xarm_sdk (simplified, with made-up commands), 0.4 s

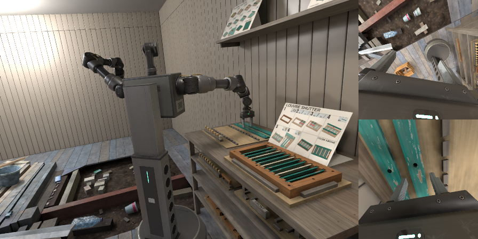R 577 -546 47, 0 0 -100, -60 80 0, 58. L 335 493 398, 0 0 -100, 0 -100 0, 110. Base. Camera -1145 -688 560, 89 39 -24, 38 -92 -11
right.set_servo_cartesian([576.8, -546.2, 46.7, 179.9, 0.0, -143.0])
right.set_gripper_position(449)
left.set_servo_cartesian([335.0, 492.7, 397.8, 180.0, 0.0, 0.0])
left.set_gripper_position(850)
base.move(0.0, 0.0, 0.0)

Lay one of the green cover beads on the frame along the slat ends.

right.set_servo_cartesian([575.8, -548.1, 24.9, 179.9, 0.0, -143.6])
left.set_servo_cartesian([335.4, 492.6, 397.7, 180.0, 0.0, 0.0])
